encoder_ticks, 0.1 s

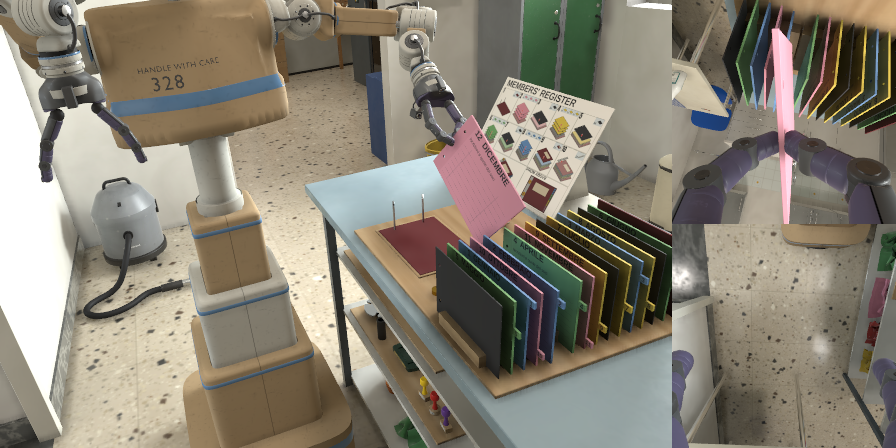R joints 126 8 -125 62 -84 45 45, 470 -216 393, 0 0 -100, 0 100 0, 126, tips 0 -74 146, 0 74 147. L joints 13 79 -9 120 -48 -27 30, 474 446 298, 78 -5 -62, -12 97 -22, 0, tips 0 6 144, 0 -8 146. Torso joints 652. Base. Camera 1411 -99 679, -85 25 -46, 33 94 -10
3484,2137,624,2748,1092,2556,2556,126,0,-74,146,0,74,147,2199,2952,1941,3409,1499,1744,2384,0,0,6,144,0,-8,146,652,0,0,2048

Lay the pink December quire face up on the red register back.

3484,2136,623,2745,1092,2557,2554,126,0,-74,146,0,74,147,2076,3155,1793,3478,1878,1750,2472,0,0,-21,127,0,33,115,652,0,0,2048
